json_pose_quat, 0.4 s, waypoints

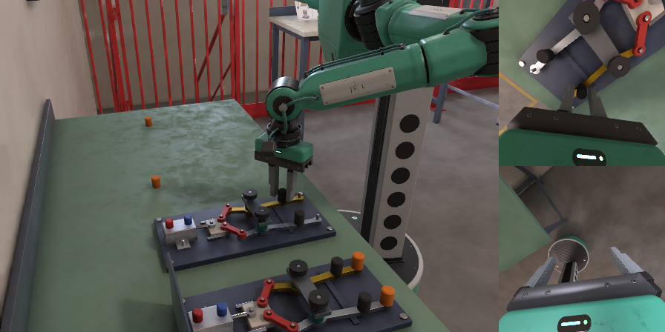R 456 -321 1144, -1 0 -100, -9 -100 0, 110. L 355 588 905, 0 0 -100, 81 -59 0, 27. Base. Camera 471 1393 1397, -5 -88 -47, -100 6 0
{"right": {"position": [0.456, -0.321, 1.144], "rotation": [0.001, -0.999, 0.045, 0.003], "gripper": 0.110}, "left": {"position": [0.355, 0.588, 0.905], "rotation": [0.000, -0.890, -0.455, 0.001], "gripper": 0.027}, "base": [0.000, 0.000, 0.000]}

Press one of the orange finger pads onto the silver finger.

{"left": {"position": [0.358, 0.587, 0.930], "rotation": [0.000, -0.890, -0.456, 0.000], "gripper": 0.042}}
